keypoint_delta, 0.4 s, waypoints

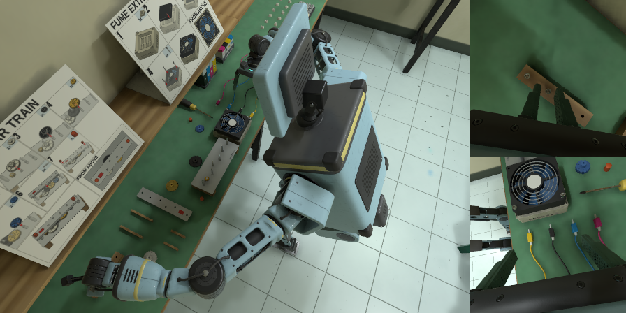R 55 988 877, -23 86 -45, -90 -1 44, 110. L -461 1046 95, -38 93 1, 2 0 100, 24. Base. Camera 1892, 0 88 48, 100 0 0

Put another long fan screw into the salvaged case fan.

R500500500 L500500500500500476501500524 B500500500
